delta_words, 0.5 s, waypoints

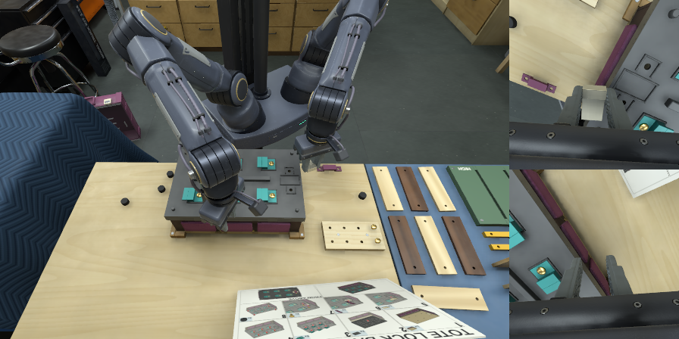R -71 568 266, 0 100 0, -43 0 -90, 30. L 159 596 450, 1 100 1, -94 1 -33, 29. Base. Camera 770, -1 81 59, 100 1 0

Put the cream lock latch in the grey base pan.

R right 0 L left 14 up 1 near 7 ccw 22 close 28 B500500500
